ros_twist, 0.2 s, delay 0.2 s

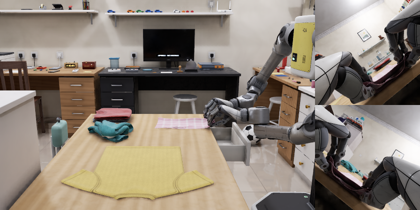R 539 -65 788, 72 18 -67, 65 16 74, 0, tips 16 36 134, 25 51 135, 7 52 136, -11 52 132. L 539 47 788, 72 -17 -67, -65 16 -74, 0, tips 16 -37 134, 24 -51 135, 7 -51 135, -11 -51 131. Base. Camera 763 1482 1222, 2 -97 -24, -100 -2 0

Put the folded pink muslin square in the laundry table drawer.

right_twist: {linear: {x: -0.002, y: 0.001, z: 0.109}, angular: {x: 0.00, y: 0.00, z: 0.00}}
right_gripper: {position: 0.000}
right_thumb: {thumb_x: 0.000, thumb_y: -0.009, thumb_z: 0.004}
right_index: {index_x: 0.000, index_y: 0.000, index_z: 0.000}
right_middle: {middle_x: 0.000, middle_y: 0.000, middle_z: 0.000}
right_ring: {ring_x: 0.000, ring_y: 0.000, ring_z: 0.000}
left_twist: {linear: {x: -0.002, y: 0.000, z: 0.111}, angular: {x: 0.00, y: 0.00, z: 0.00}}
left_gripper: {position: 0.000}
left_thumb: {thumb_x: 0.000, thumb_y: 0.000, thumb_z: 0.000}
left_index: {index_x: 0.000, index_y: 0.000, index_z: 0.000}
left_middle: {middle_x: 0.000, middle_y: 0.000, middle_z: 0.000}
left_ring: {ring_x: 0.000, ring_y: 0.000, ring_z: 0.000}
cmd_vel: {linear: {x: 0.000, y: 0.000}, angular: {z: 0.00}}
